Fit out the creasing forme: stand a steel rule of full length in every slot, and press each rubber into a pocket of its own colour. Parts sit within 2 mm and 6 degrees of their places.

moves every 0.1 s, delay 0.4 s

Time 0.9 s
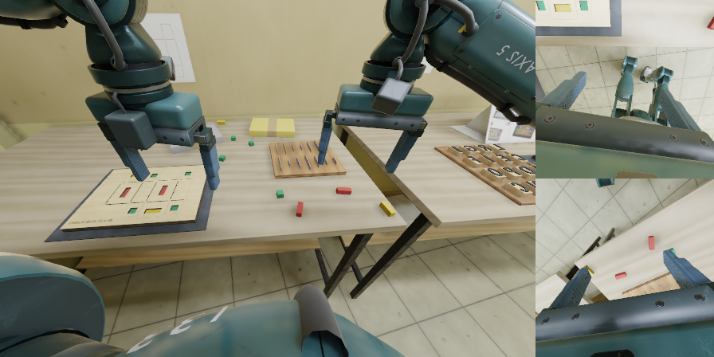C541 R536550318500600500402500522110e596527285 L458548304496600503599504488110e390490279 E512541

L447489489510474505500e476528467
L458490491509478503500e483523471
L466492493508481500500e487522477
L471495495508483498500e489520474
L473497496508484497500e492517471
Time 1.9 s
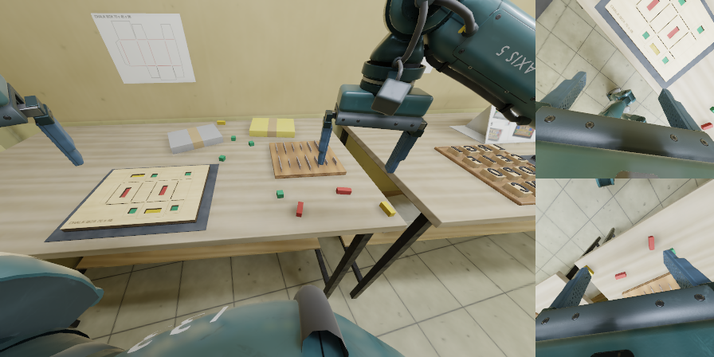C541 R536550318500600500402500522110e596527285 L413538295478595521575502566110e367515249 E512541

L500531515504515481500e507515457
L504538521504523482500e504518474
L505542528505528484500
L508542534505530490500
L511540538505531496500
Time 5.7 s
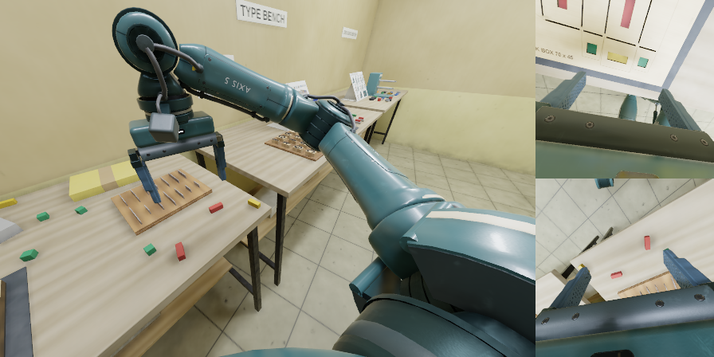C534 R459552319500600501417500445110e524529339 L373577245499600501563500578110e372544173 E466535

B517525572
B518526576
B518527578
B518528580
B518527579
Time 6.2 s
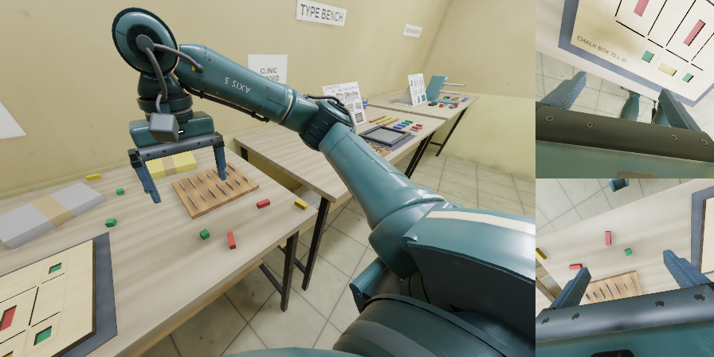C534 R459552319500600501417500445110e529529339 L373578245499600501563500578110e373544176 E466535

B518526577
B517524572
B516523566
B514520559
B512517551
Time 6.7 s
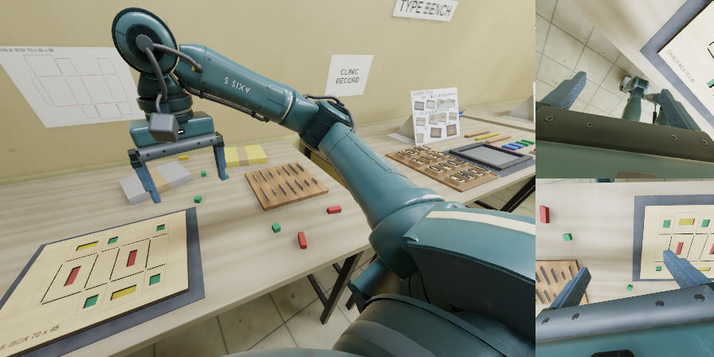C534 R460552319500600501417500445110e529529339 L373578245500600501563500578110e373544177 E466535

B510513541
B507510530
B505507519
hold
hold
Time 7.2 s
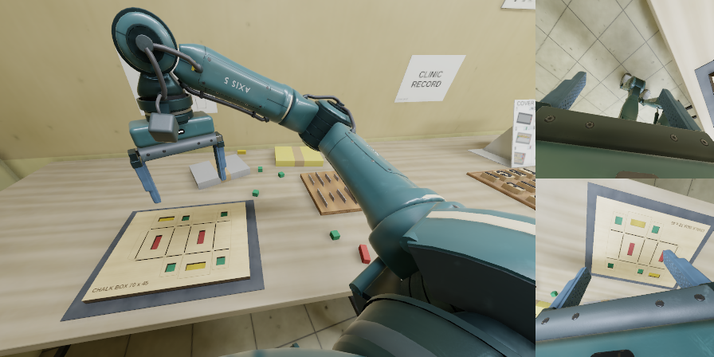C534 R460552319500600501417501445110e525529339 L373578245500600501563500578110e373544173 E466535

hold
hold
hold
hold
hold
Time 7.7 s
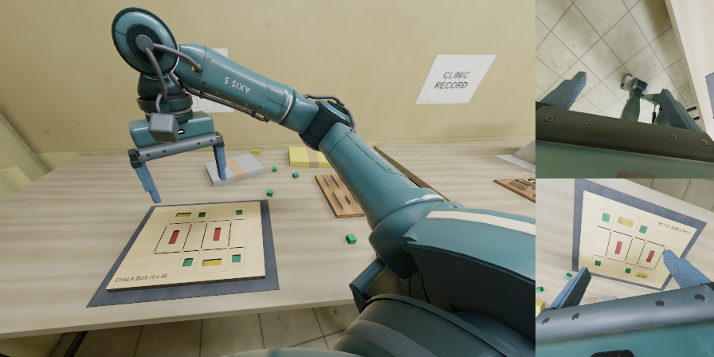C534 R459552319500600501417500445110e524529339 L373578245500600501563500578110e372544173 E466535

R506501503500501500460e509496501
R514503507500502500460e521491502
R526505513500504500460e537486502
R538508518500505500460e552483500
R549510522500507500460e563483495
R557511524500508500460e569491491
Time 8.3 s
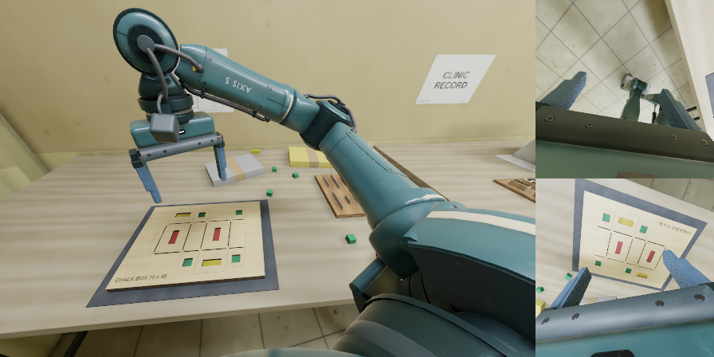C534 R460552320500600501416501445105e526529340 L373578245500600501563500578110e372544173 E466535

R560511526499509500460e568505488
R560512527499509500460
R559513528500509500464
R559514527501509499500
R559515527500509499500
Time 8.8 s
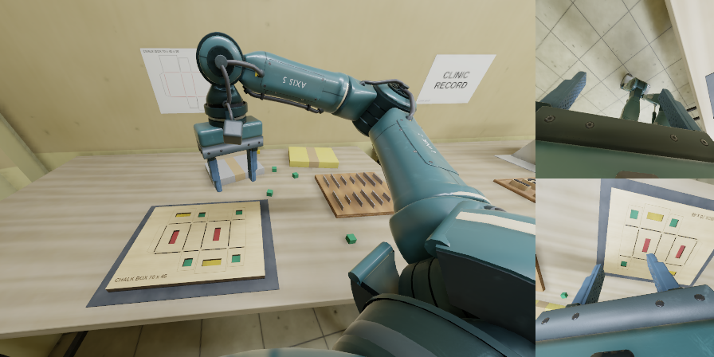C534 R482557329500600501411500454060e554522338 L373578245500600501563500578110e372544173 E466535

R557515527500508499500
R556515530500508499500
R557515531500509499500
R559515529500509499500
R560514526501509500500
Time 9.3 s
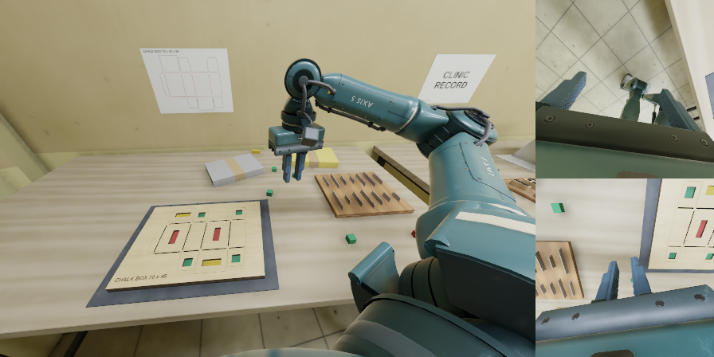C534 R514564344500600500405500470015e584532328 L373578245500600501563500578110e372544173 E466535

R554512522501508500500
R544510518500506499500
R530507514500504499500
R518505510501503499500
R508502506
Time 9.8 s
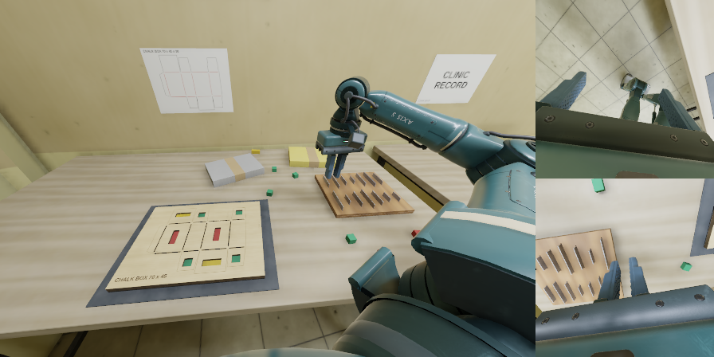C534 R545572359500600500401500485015e601540313 L373578245500600501563500578110e372544173 E466535

R502501502
R499500500500500500500
R499500500
R500501500
R501508500
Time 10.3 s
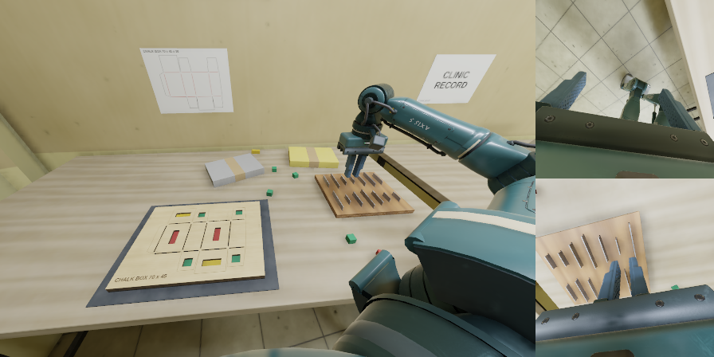C534 R560576365500600501400500493015e605542307 L373578245500600501563500578110e372544173 E466535

R502516500
R504521501
R506523501
R507524502
R506524502
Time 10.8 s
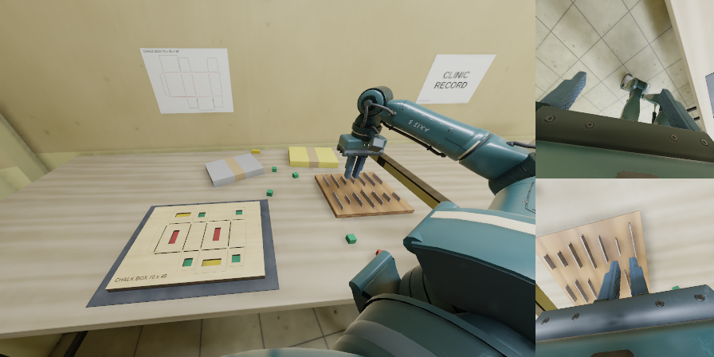C534 R560578365500600501400500493015e605542307 L373578245500600501563500578110e372544173 E466535

R505523502
R504523502
R502521501
R501518500
R500512500
